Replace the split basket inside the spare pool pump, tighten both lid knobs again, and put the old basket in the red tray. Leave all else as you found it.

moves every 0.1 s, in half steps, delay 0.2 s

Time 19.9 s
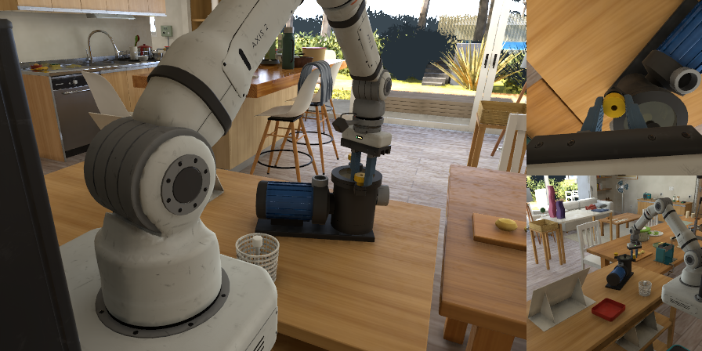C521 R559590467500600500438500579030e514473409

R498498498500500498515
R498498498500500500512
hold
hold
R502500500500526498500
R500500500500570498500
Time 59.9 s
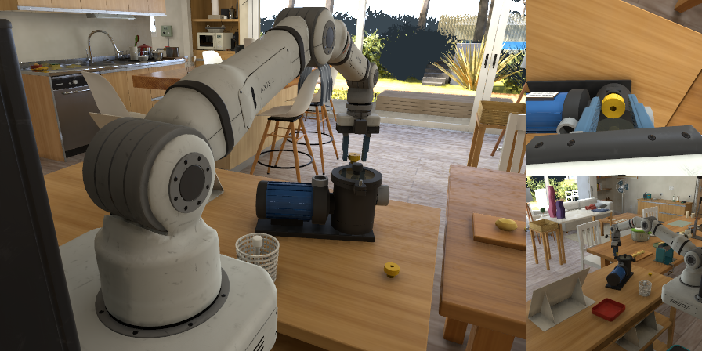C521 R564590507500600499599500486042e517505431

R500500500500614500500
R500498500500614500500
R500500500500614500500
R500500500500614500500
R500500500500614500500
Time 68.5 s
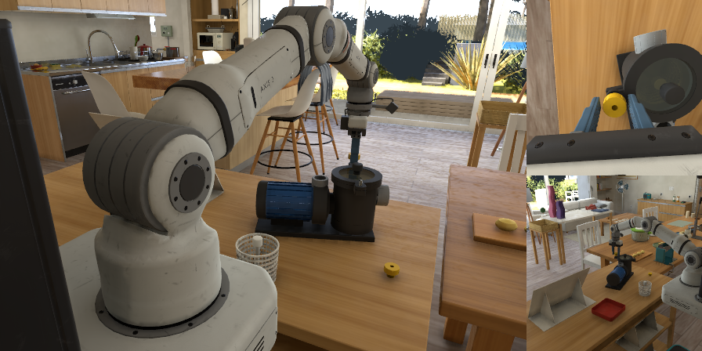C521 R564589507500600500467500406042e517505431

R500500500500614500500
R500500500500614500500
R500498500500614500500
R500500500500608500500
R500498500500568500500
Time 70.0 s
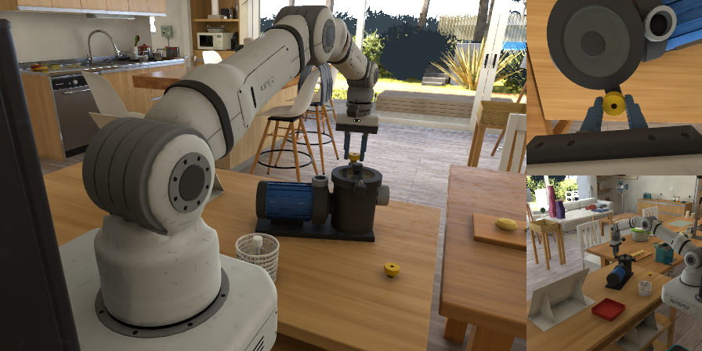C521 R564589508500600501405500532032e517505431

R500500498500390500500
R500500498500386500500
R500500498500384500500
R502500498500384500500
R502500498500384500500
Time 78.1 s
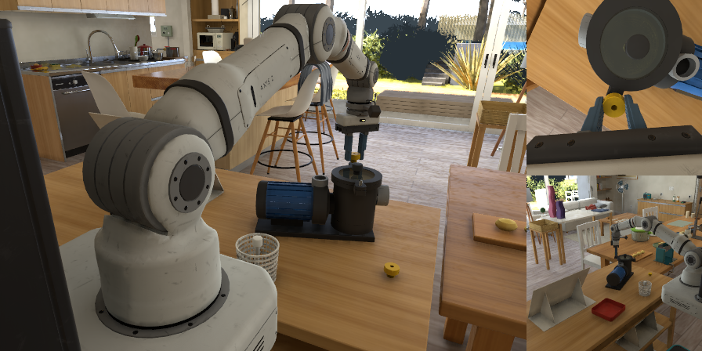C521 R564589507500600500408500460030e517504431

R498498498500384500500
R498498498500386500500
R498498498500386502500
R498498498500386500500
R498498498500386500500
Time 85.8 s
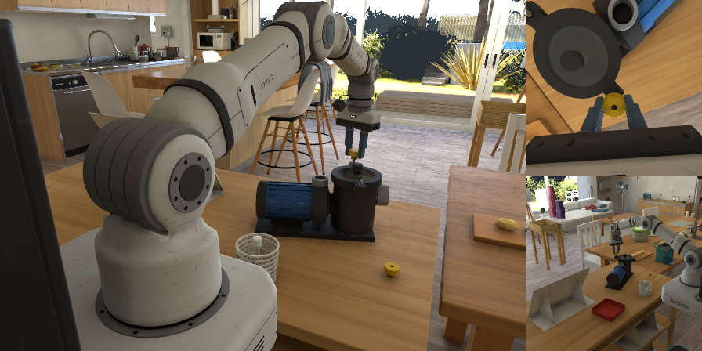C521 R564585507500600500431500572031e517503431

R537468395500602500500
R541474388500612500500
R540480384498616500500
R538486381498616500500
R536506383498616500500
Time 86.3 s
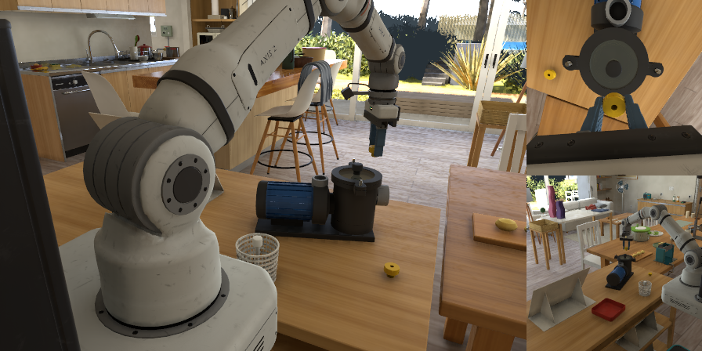C521 R573577483501600501505499600031e519485417

R534534391500616500500
R530570410500616502500
R526598430500616502500
R520616451498616500500
R515622468498616500500
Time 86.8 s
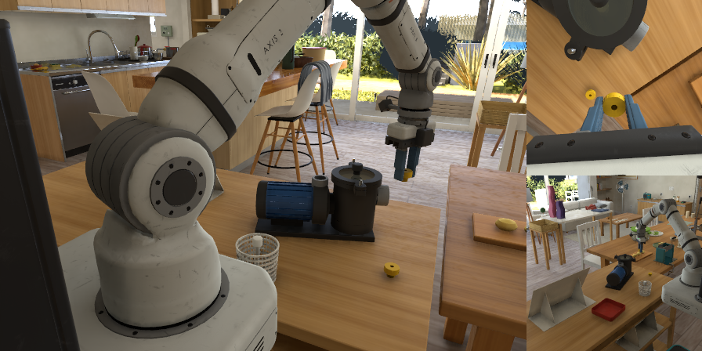C521 R583586456500600500590500544031e524476404

R509626477500616500500
R505626485500614500500
R502616490500600498500
R501600496500580498500
R500572498500548500500
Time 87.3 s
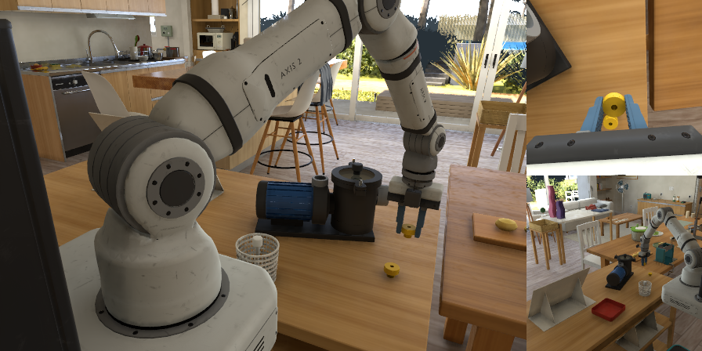C521 R586619449499600499583500445031e535491407

R500542498
R500518500
hold
hold
R500504500500500500520
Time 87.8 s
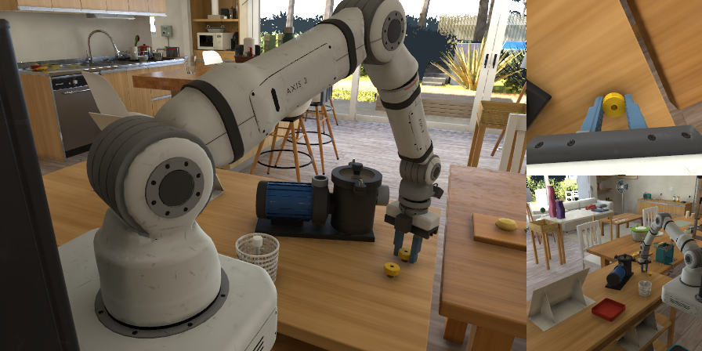C521 R586632448499600499564500423031e539503410

hold
hold
hold
hold
hold
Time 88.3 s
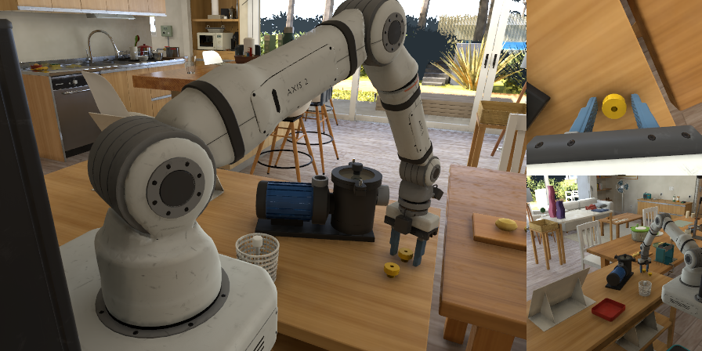C521 R586633448499600499564500423051e539503410

hold
R498462500500498500500
R498422500500492500500
R497390504500482500500
R496378507500472500500
R493374515500466500500
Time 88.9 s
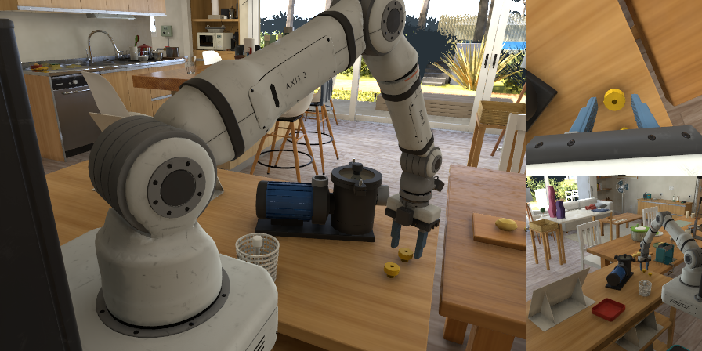C521 R586625448499600500566500424051e537497409

R486376520500464500500
R477382532500464500500
R470390547500464502500
R457414571498464502500
R445440593500464500500
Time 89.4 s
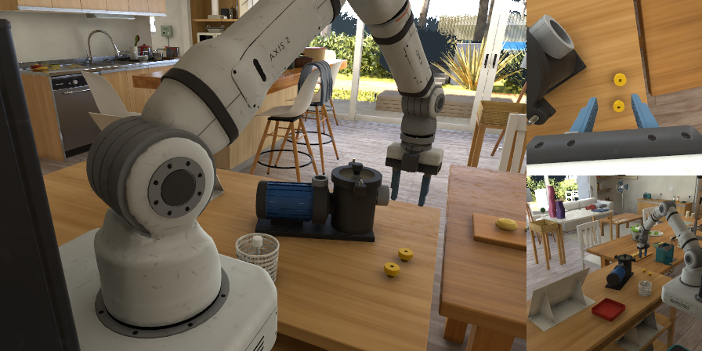C521 R583593453500600500585500447051e527478404

R436470605500464500500
R435488607500466500500
R444496597500470500500
R454496578500476500500
R473498543500486502500
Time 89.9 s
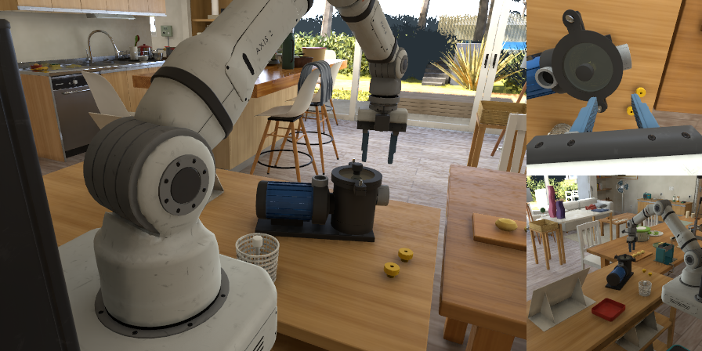C521 R568579476500600499597500477051e516477412

R491500514
R500500500502500500500
hold
hold
R500530498
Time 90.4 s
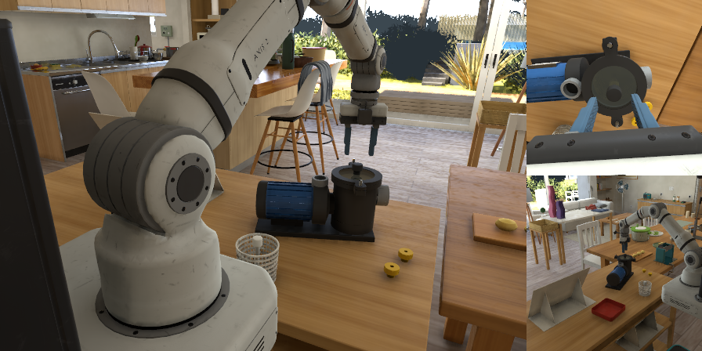C521 R562579487500600499599500488051e513481418

R501558496
R499562496
R500542498
R500520498
hold
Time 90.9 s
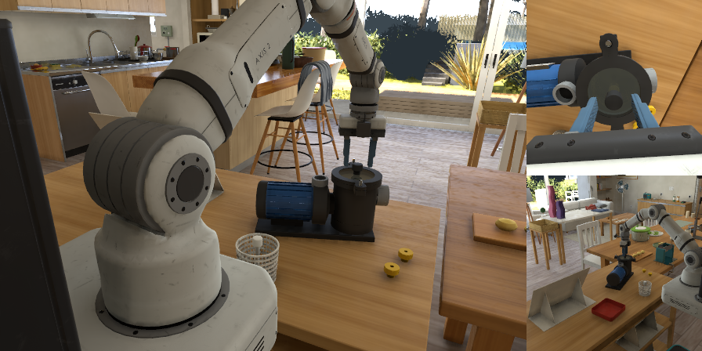C521 R562588486500600499599500488051e515484420

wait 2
R498500500500500500460
R498500500500500500460
R500500500500500500460
hold
R500500500500500500460
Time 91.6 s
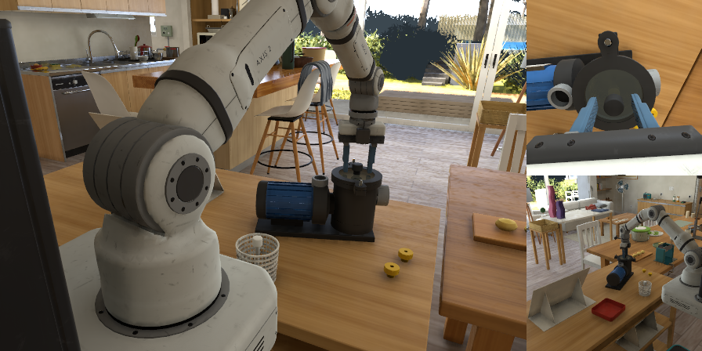C521 R562590486500600499599500488050e515485420

hold
hold
hold
R500488500
R500470500
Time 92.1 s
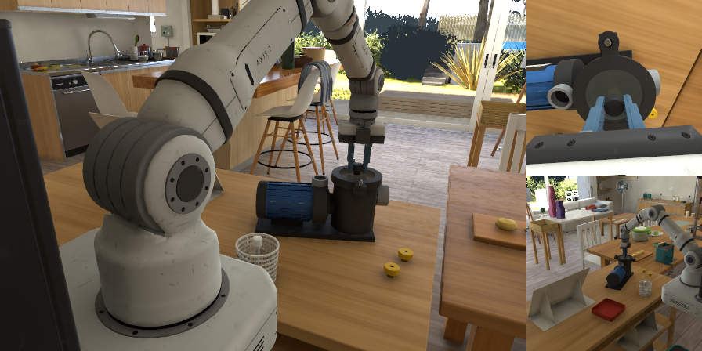C521 R562590486500600499599500488027e515485420

R500452500
R498446500
R500458500
R500480500
hold
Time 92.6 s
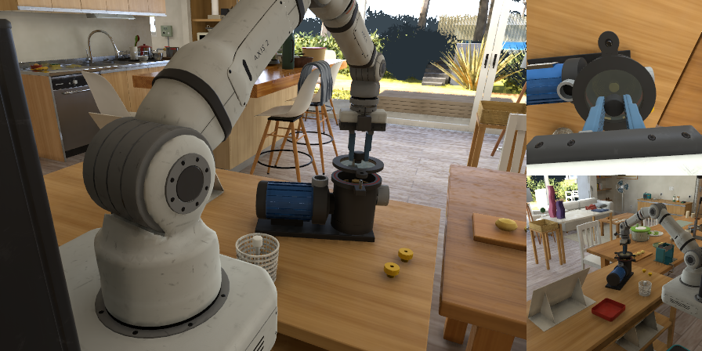C521 R562581486500600499599500488027e514482418

hold
hold
R498460498
R497420493
R489388473
R481382451
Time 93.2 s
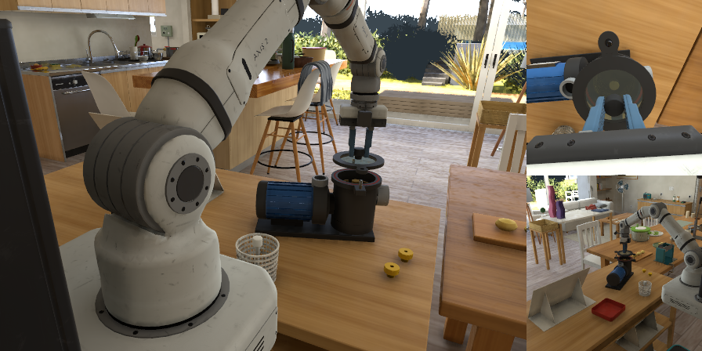C521 R562578486500600499599500488027e513480417

R471394431
R461416412
R455452397
R453488389
R457534398
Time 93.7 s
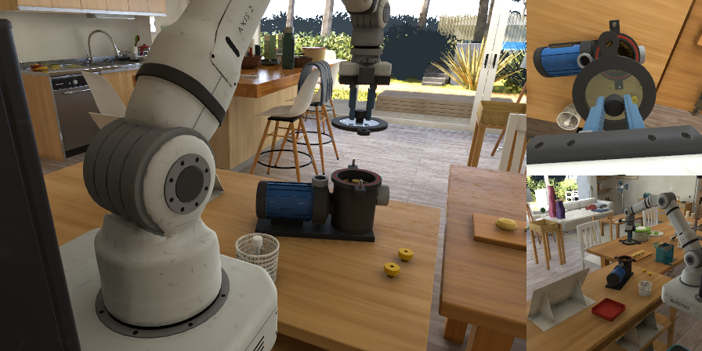C521 R556551473500600500599500488027e504461402

R463572413
R472602435
R481618453
R486628467
R491630476
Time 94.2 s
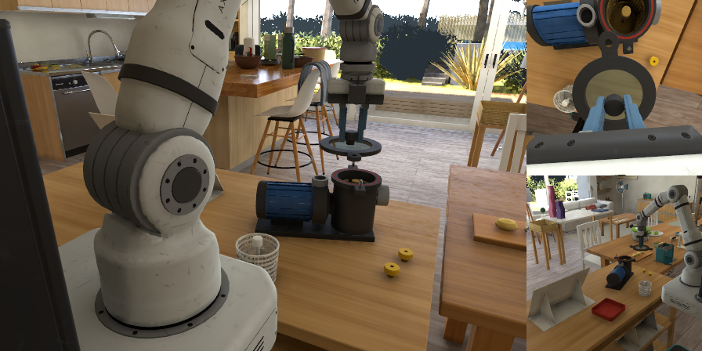C521 R546562448500600500599500488027e497452388

R495628483
R498628487
R498630489
R498630491
R499620496
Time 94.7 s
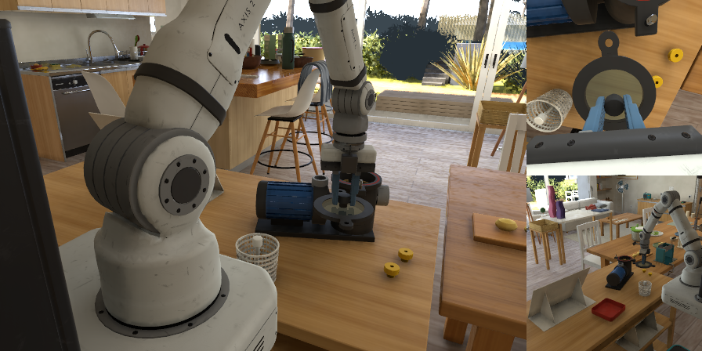C521 R544596442500600499599500488027e508463400

R500606500
R500576502
R498546502
R498518500
R500504500
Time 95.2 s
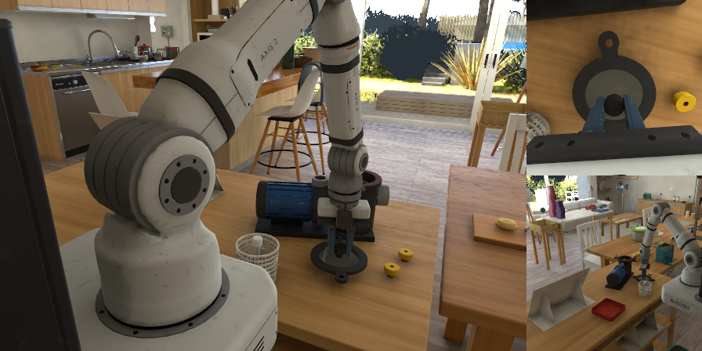C521 R544626441500600499599500488027e520482414

hold
hold
R500500500500500500524
hold
hold
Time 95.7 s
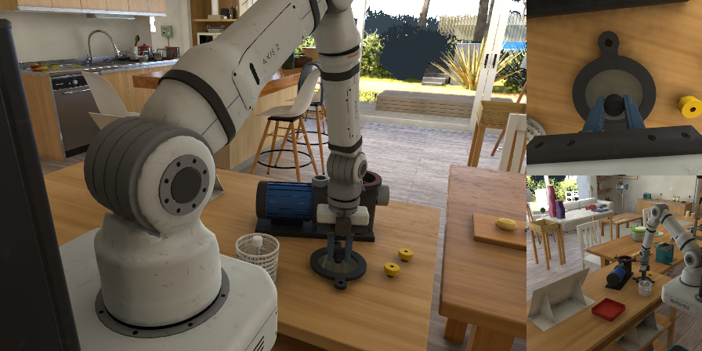C521 R544629442500600499599500488027e521484415

hold
hold
hold
hold
hold
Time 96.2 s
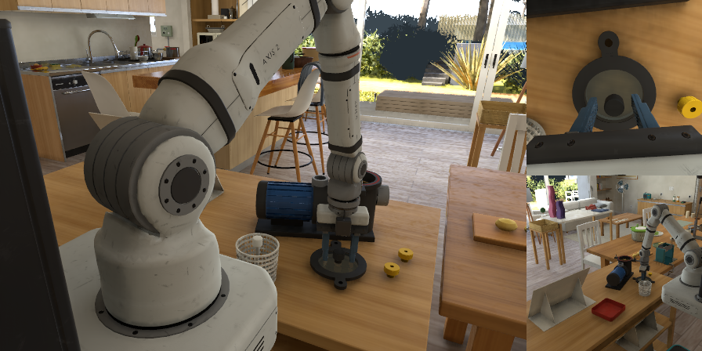C521 R544629442500600499599500488051e521484415

R502462500
R504424503
R505392507
R506380511
R513376527
R518380540
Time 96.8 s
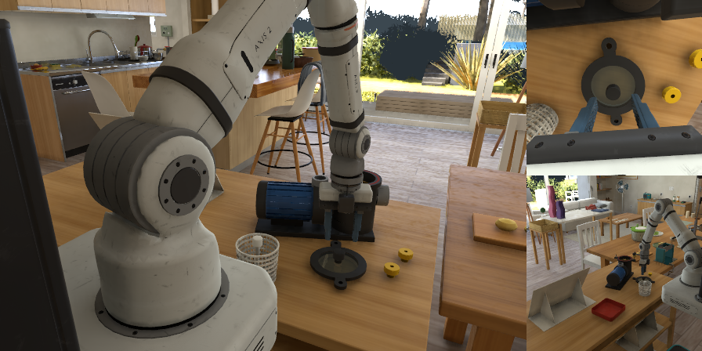C521 R545612443500600499599500488051e516475409

R527394560
R533410578
R539434598
R543454611
R544474613
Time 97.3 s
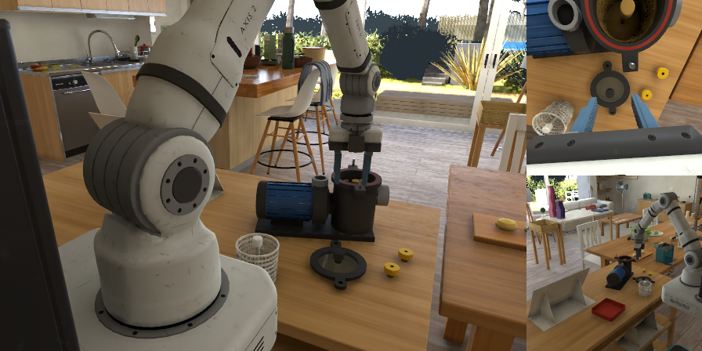C521 R551584458500600499599500488051e508464402

R543492609
R534514586
R521530557
R511526529
hold
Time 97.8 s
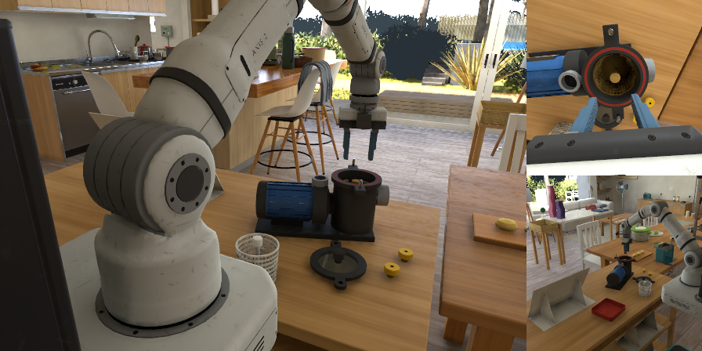C521 R561581484499600499599500488051e513478416

hold
hold
hold
R498526502
R497552504
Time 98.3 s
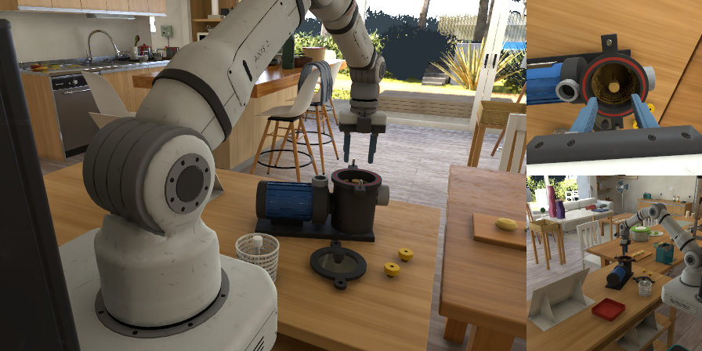C521 R562583486500600499599500488051e514482419

R499574504
R502574502
R502558500
R502536500
R500516500
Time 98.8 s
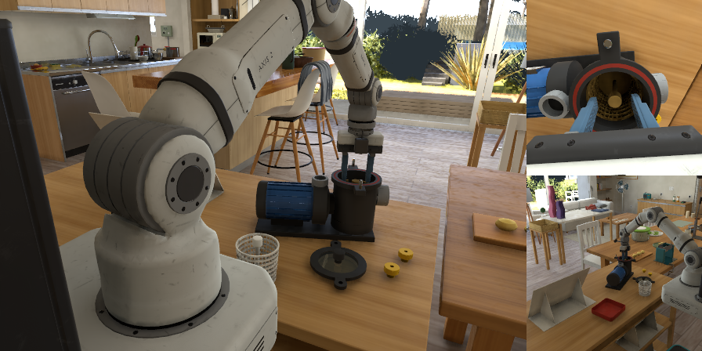C521 R561599487500600499599500488051e516489422

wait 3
R500500500
R500500500500500500460
R500500500500500500460
R500500500500500500460
R500500500500500500460
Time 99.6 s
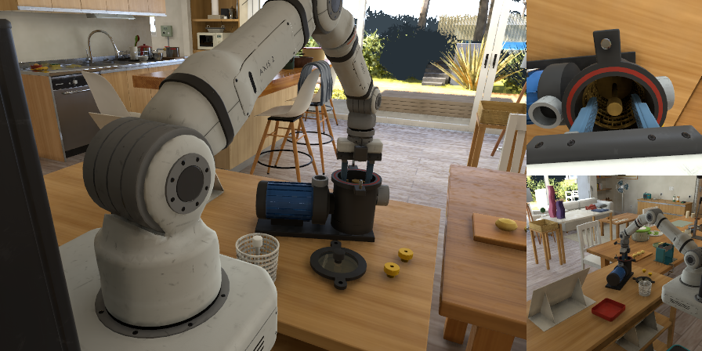C521 R562602487500600499599500488051e517492424

R500498500500500500464
hold
hold
hold
R500490500
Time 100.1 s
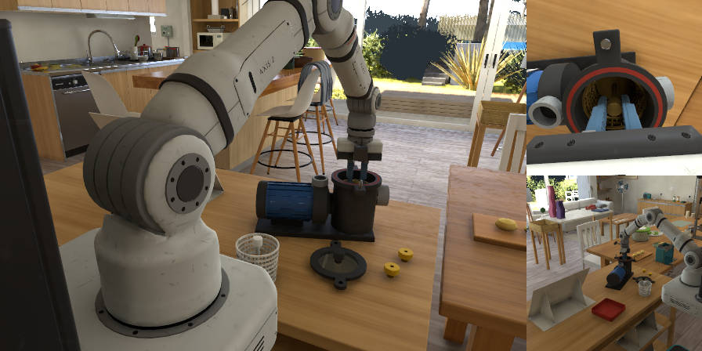C521 R562602487500600499599500488021e517492424

R500474500
R500446500
R500416500
R502396500
R500392498
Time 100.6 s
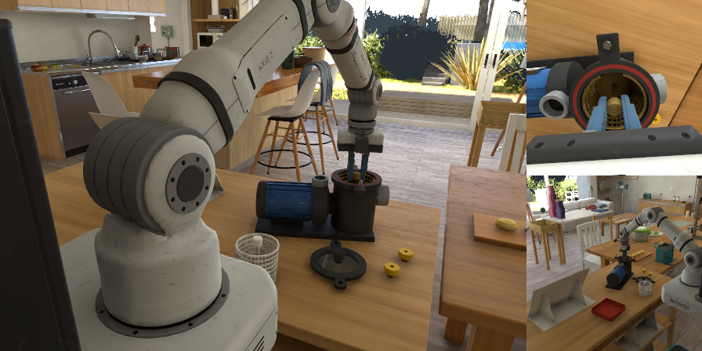C521 R562594487500600499599500488020e516489422

R498400498
R498410500
R498434500
R498468500
hold
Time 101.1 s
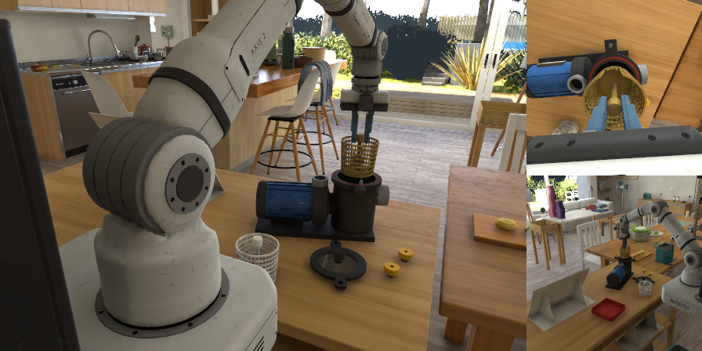C521 R562568487500600499599500488020e512478416

hold
hold
R478478498
R454462497
R418466494
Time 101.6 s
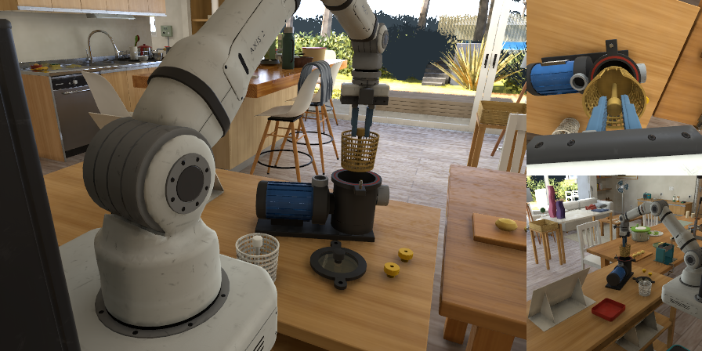C521 R561566487500600499599500488020e511477415

R391486492
R379502492
R377512493
R375518493
R373520493
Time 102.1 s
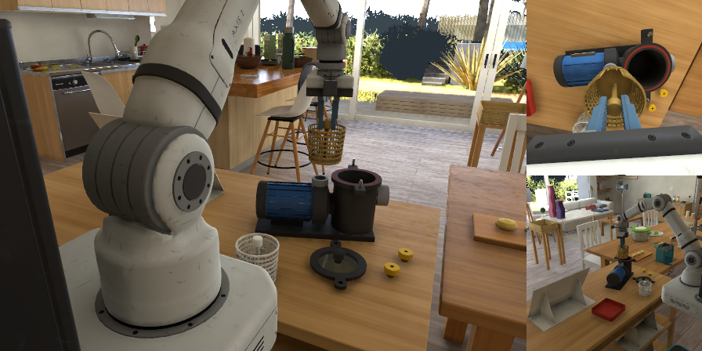C521 R536562485500600499599500488020e499465410

R373520491
R374520489
R378524490
R379528492
R379532492
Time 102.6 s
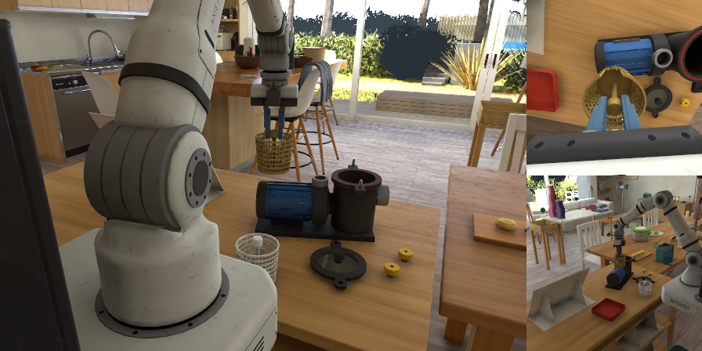C521 R503567483500600499599500488020e484459408

R377534493
R377536493
R377538493
R379538492
R379536492
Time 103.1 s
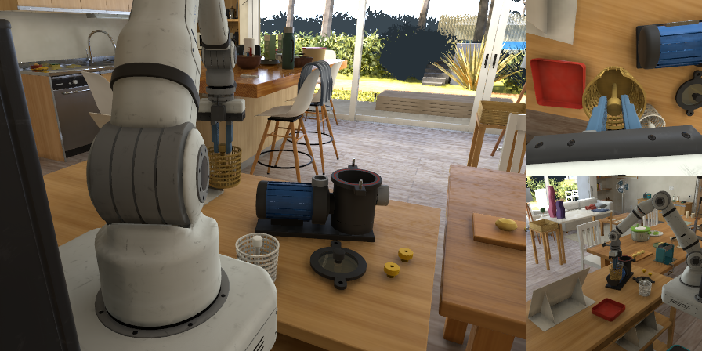C521 R471576480500600499599500488020e470458409

R381538492
R383542493
R387548494
R393554493
R417560496
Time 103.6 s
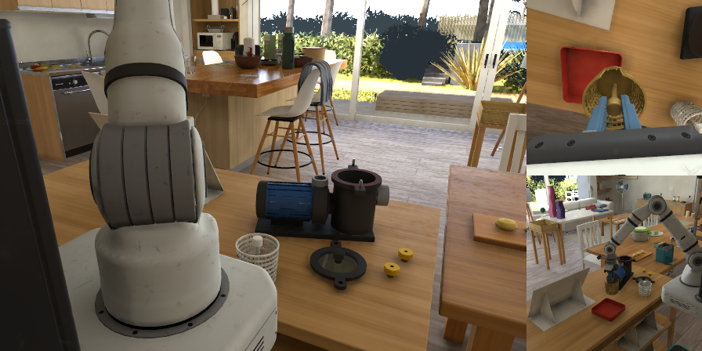C521 R439587478500600499599500488020e455462413

R443560499
R474538499
R492512500
hold
hold
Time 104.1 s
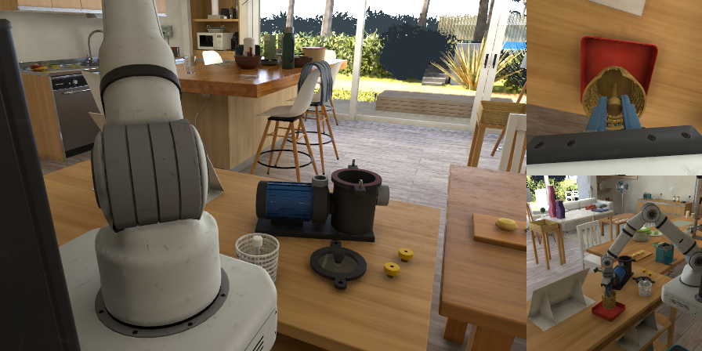C521 R423600477500600499599500488020e443471420

R500500500
hold
R504506503
R506520511
R507536514
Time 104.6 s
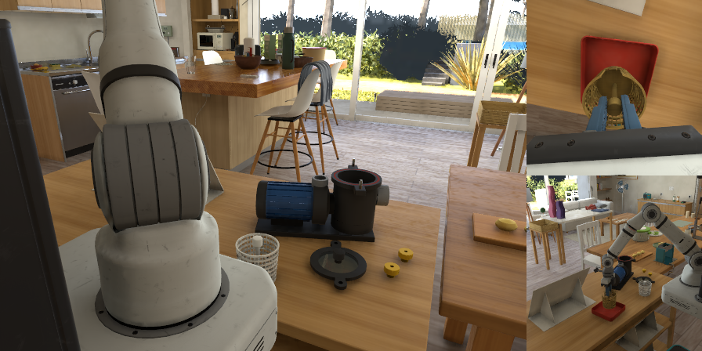C521 R423600477500600499599500488020e443471420

R504550509
R502548502
R500536498
R500518498
R500506498
